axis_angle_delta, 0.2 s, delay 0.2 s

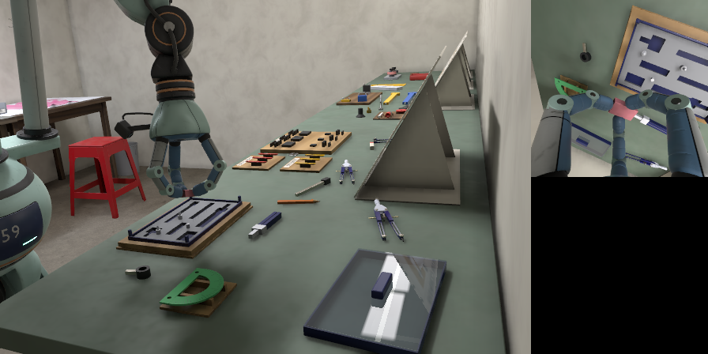R 439 60 86, 14 -20 -97, 11 98 -19, 21, tips 0 -18 131, 16 8 132, -17 9 132. Base. Camera 900 -492 316, -48 83 -28, 88 48 -7

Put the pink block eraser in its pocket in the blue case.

position: -1.5 0.2 -4.1; rotation: -0.35 0.12 0.93 10.2; gripper: 0.6; thumb: 0.0 0.2 -0.1; index: -0.8 -0.2 -0.5; middle: 0.9 -0.1 -0.4
